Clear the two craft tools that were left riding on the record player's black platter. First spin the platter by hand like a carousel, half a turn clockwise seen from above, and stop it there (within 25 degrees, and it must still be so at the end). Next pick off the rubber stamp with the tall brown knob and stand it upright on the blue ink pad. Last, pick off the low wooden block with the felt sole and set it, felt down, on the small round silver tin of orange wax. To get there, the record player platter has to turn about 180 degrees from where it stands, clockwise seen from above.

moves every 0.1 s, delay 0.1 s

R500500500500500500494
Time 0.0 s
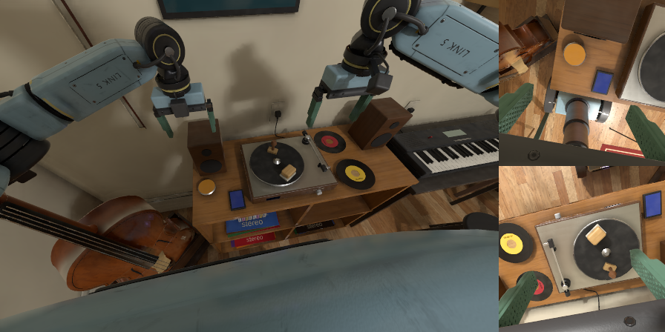C554 R553571338500600500402500481110e615537301 L459584342500600500598500519110e405544293

R497506503
R493515509500500500493
R489527515
R486536519500500500494
R484541521
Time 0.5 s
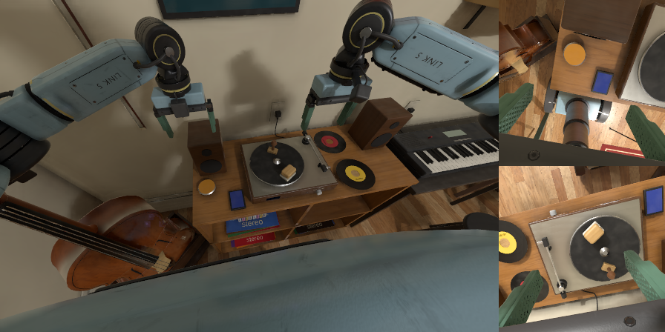C554 R549582343500600500402500481091e611542305 L459584342500600500598500519110e405544293

R483542520500500500494
R482542520
R481542521501500500494
R482542522
R483541522501500500494
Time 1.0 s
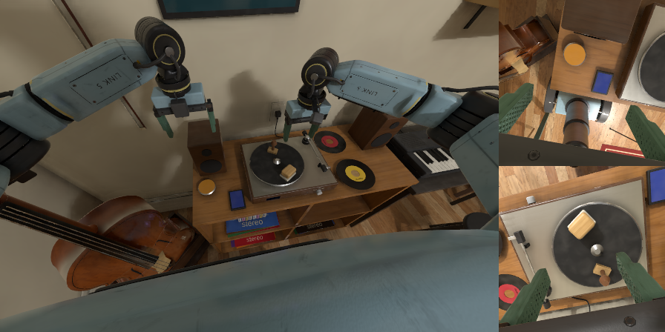C554 R539604355500600499402500481079e599552311 L459584342500600500598500519110e405544293

R485542521
R485544520501500501497
R486546518
R487546516
R491542512
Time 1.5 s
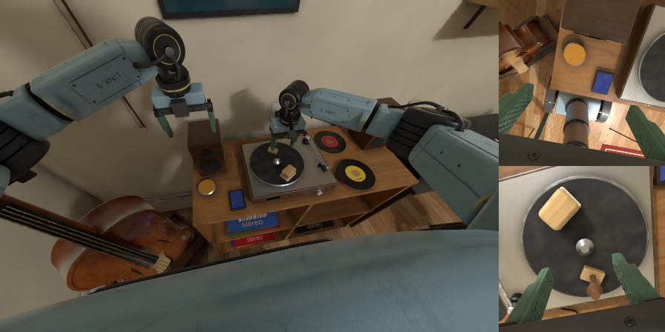C554 R531629365500600499402500481070e585562314 L459584342500600500598500519110e405544293

R495534507
R498522503
R500509501
hold
hold
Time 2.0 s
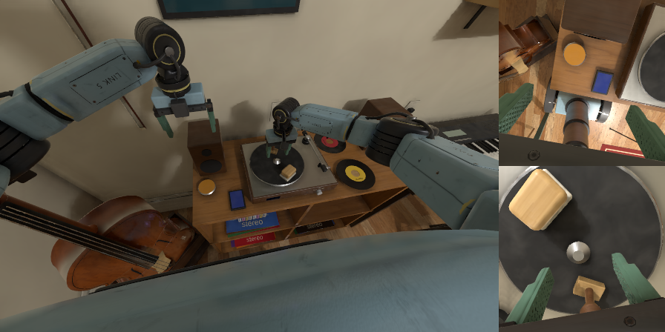C554 R530639367500600500402500481070e580566314 L459584342500600500598500519110e405544293

hold
R500500500
R500502500
R501509500
R502517500
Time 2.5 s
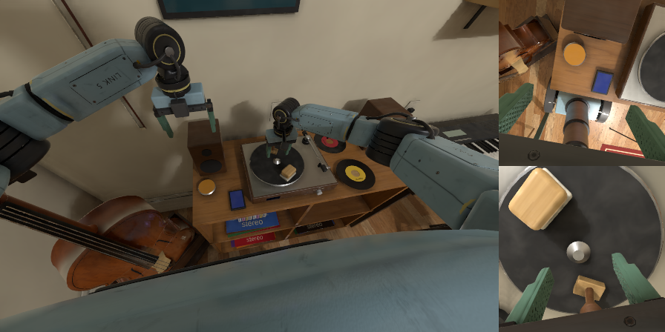C554 R530640367499600500402500481070e580566314 L459584342500600500598500519110e405544293

R502521499
R502521499
R501517500
R500512501
R500508500
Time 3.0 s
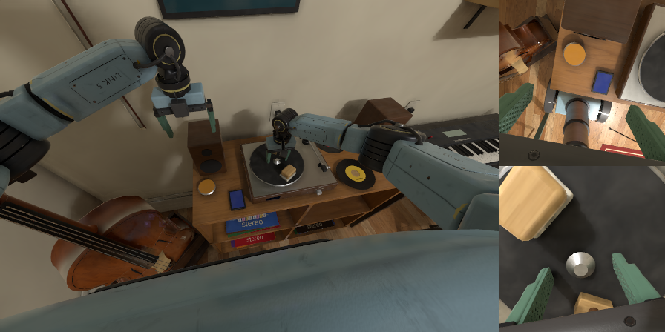C554 R531650367500600500402500481070e576570313 L459584342500600500598500519110e405544293

R500506500
R500504500
R500505499500502500500
R500504499500511500500
R500504499499522500500
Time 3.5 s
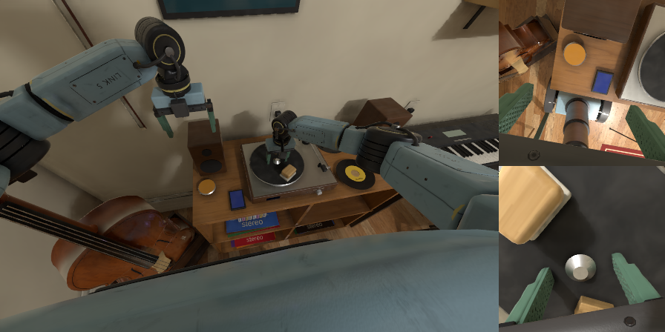C554 R531651367500600501401500488070e576570313 L459584342500600500598500519110e405544293

R500504499499530500500
R500504499500535500500
R500504499500539500500
R500503499500542500500
R500503499500545500500
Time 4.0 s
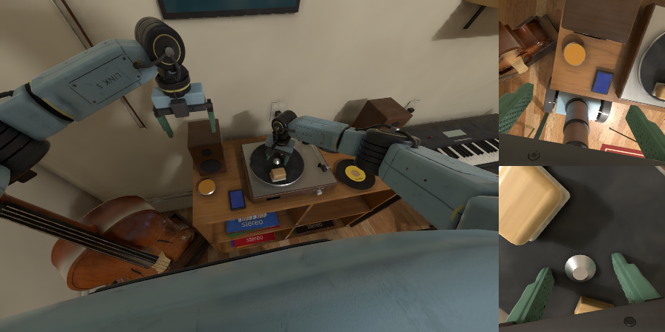C554 R531651367500600500415500552070e575572312 L459584342500600500598500519110e405544293

R500504499500547500500
R500504499500547500500
R500503499500547500500
R500503499500548500500
R500504499500548500500
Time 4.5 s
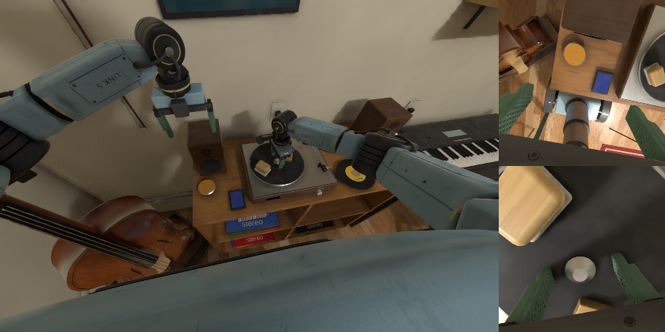C554 R531651367500600500486500599070e575574311 L459584342500600500598500519110e405544293

R501504498500547500500
R500503498500547500500
R500503498500547500500
R500504499500545500500
R501504499500543500500
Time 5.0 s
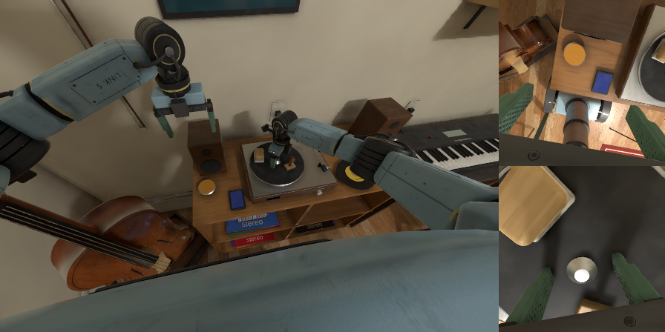C554 R531651367500600500567500574070e574577309 L459584342500600500598500519110e405544293

R500503499500539500500
R500504498499534500500
R500504499499529500500
R500504499500521500500
R500504499500510500500
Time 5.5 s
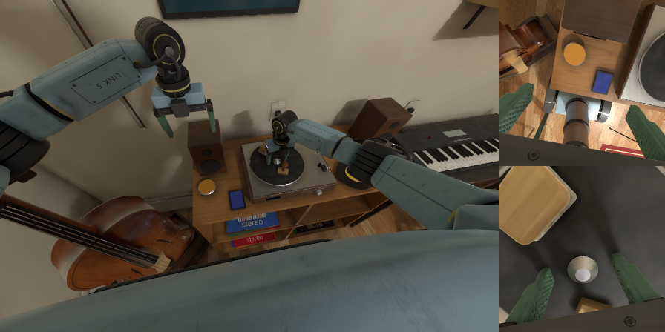C554 R531651367500600500597500525070e574578308 L459584342500600500598500519110e405544293

hold
hold
R500495499
R500488499500500500503
R500475500500502500503
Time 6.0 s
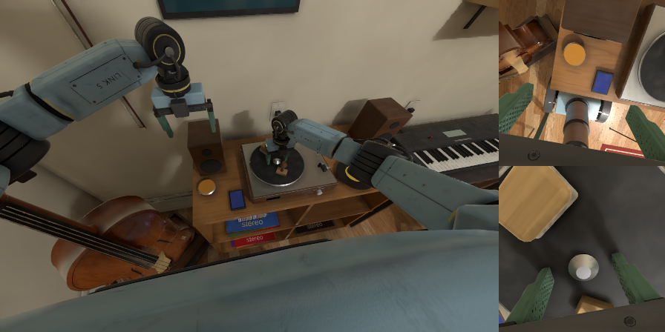C554 R531648367500600500597500523073e575578308 L459584342500600500598500519110e405544293

R500464499500503500491
R502454498500504500500
R505453493500504500496
R507462478500504500500
R508478465499504500500
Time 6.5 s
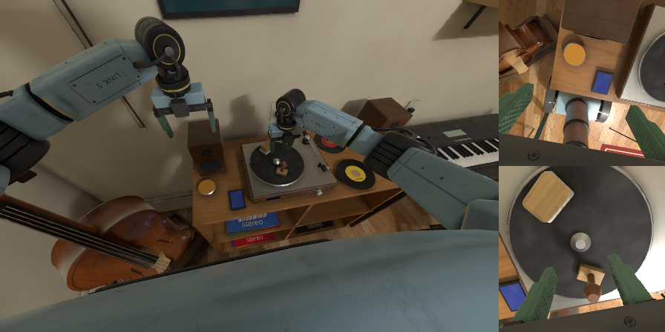C554 R532627362500600501599500516061e585572308 L459584342500600500598500519110e405544293

R508499467499504500500
R506513477499504500500
R503513488
R501505497499501500503
hold
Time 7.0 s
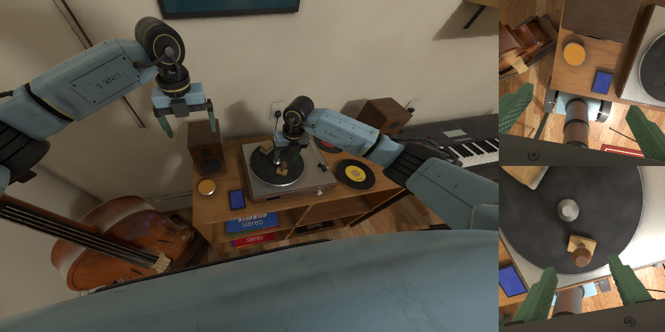C554 R535629352500600500599500511062e592575303 L459584342500600500598500519110e405544293

R499500500
R499500500500500500496
hold
hold
R500511499
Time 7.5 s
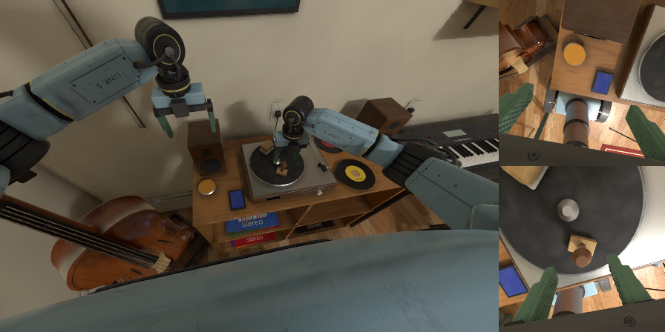C554 R535629352500600500599500511060e592575303 L459584342500600500598500519110e405544293

R500522499500500500495
R500529499
R501529500500500500489
R501524499
R500516500
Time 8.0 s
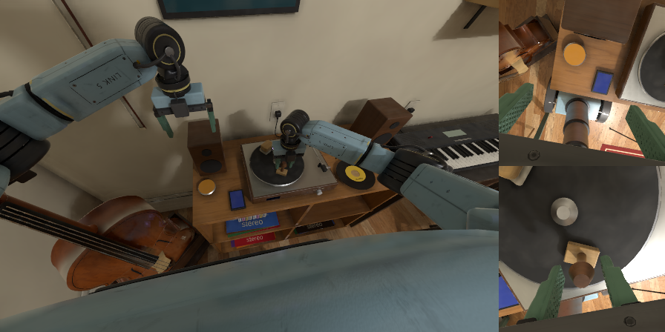C554 R535642351500600499599500511044e589579301 L459584342500600500598500519110e405544293

R500509500
hold
hold
R500500500501500500468
hold
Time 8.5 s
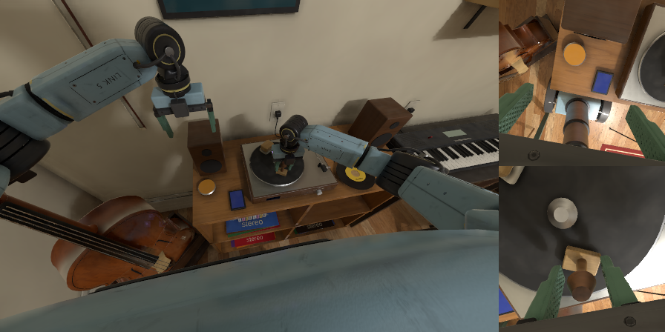C554 R535644351500600500599500511038e589580301 L459584342500600500598500519110e405544293

hold
hold
hold
hold
R498491498500501500500
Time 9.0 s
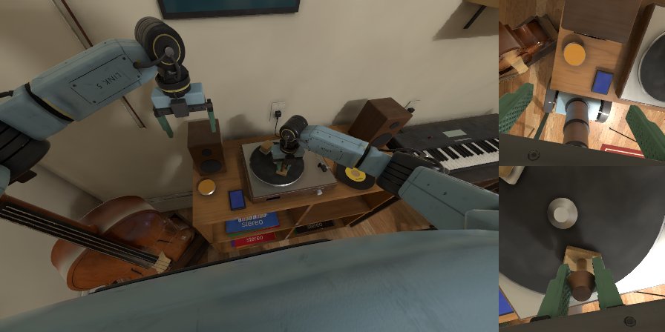C554 R535644351500600500599500511026e589580301 L459584342500600500598500519110e405544293

R494482496500503500500
R484477492500508500500
R474479487499512500500
R466485484499515500500
R463493482500516500500
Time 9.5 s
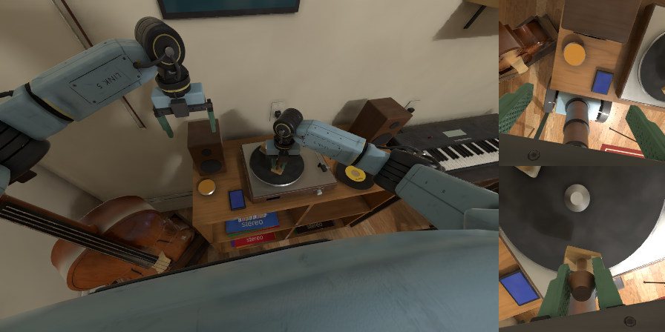C554 R525635346500600500600500494026e585580303 L459584342500600500598500519110e405544293

R462498480500517500500e473515498
R462500480500517500500
R461500480500518500500
R461501480500518500500e472507500
R461505480500518500500e472504502
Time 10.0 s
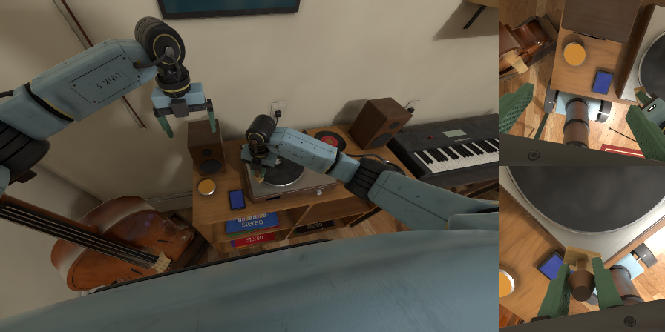C554 R504634335500600500592500462026e570587302 L459584342500600500598500519110e405544293

R463508483500518500500
R468517484500518501500
R474526486500517501500e479509492
R484535490500516500500e486506494
R492537495500515500500e490507492
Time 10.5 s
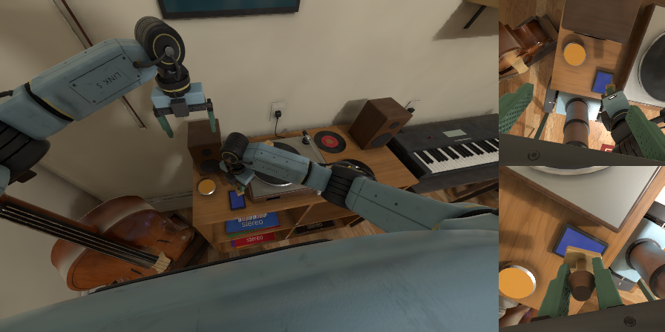C554 R488645328500600500575500434026e557590299 L459584342500600500598500519110e405544293

R498533497500514501500
R500526499500512501500
R501519500
R501513499500502500500
R501506500
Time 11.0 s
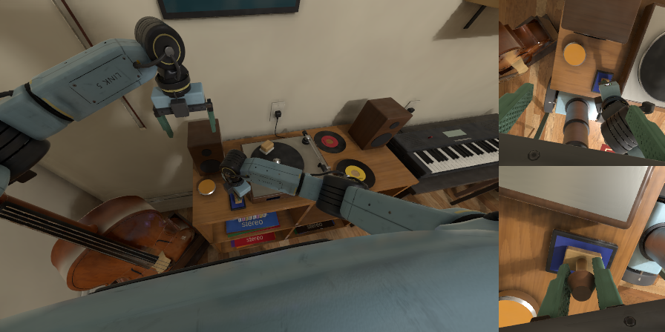C554 R488659327500600500563500422026e555594295 L459584342500600500598500519110e405544293

hold
hold
hold
R500501500500500500522
hold
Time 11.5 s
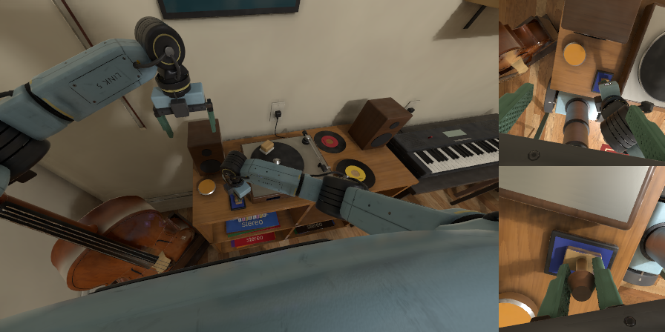C554 R488659327500600500563500422034e555594295 L459584342500600500598500519110e405544293

hold
hold
R500493500 L499496505e501492502
R501482501 L497488515e505482505
R501468502501500499500 L496479526e513478509
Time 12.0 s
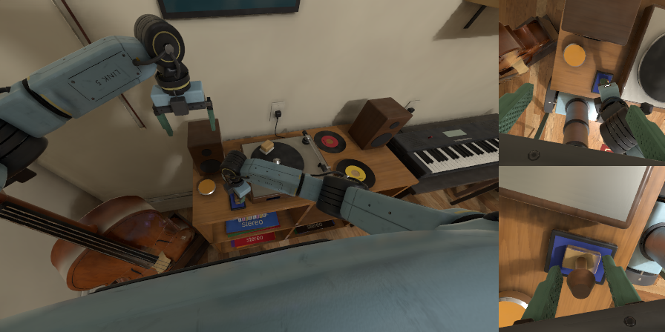C554 R488656327499600500563500422048e556593296 L458582345500600500598500519110e406541294

R501457502 L495473535e521475512
R503452506502500498504e505483519 L495473536e525477512
R508452516504499495500e506469529 L495476531
R516462526505499493505e507466530 L497484520
R522477536505499493500e507473522 L498494509
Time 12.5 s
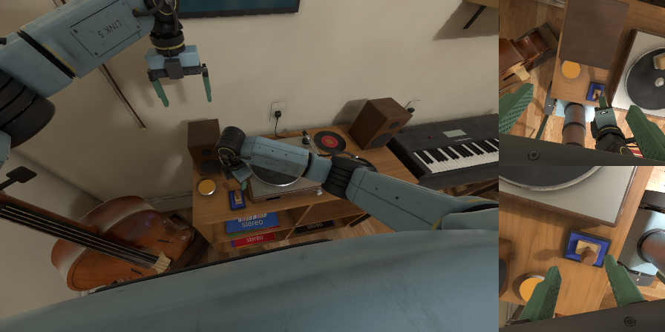C554 R492632333506600506564501423056e559582307 L456570361500600500598500519110e417530299

R526488544506499493505
R527497546506499492500 L500500500
R527501547507499492506
R527501546507499492500
R528499547507499492505
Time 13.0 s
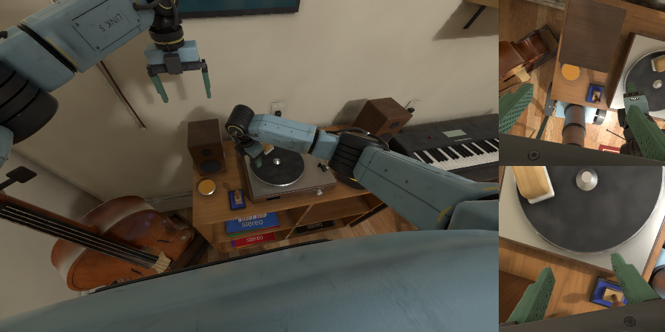C554 R506630358520596518565500424067e561573313 L456569362500600500598500519110e418529299

R527498547507498492500
R527500547508498492503
R526503545507499493500
R523507538507499493500
R517512528507499493500
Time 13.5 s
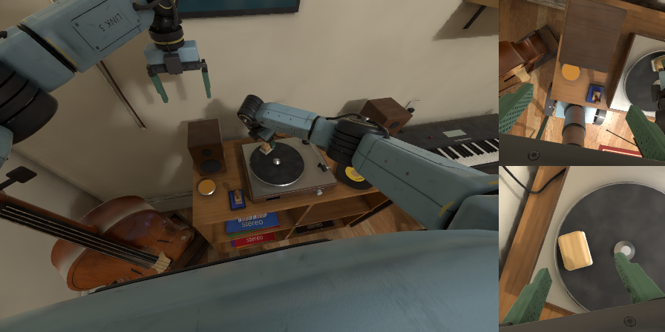C554 R521631382533590530567500426075e557567316 L456569362500600500598500519110e418529299

R509512516505499495500
R503506506
hold
hold
hold
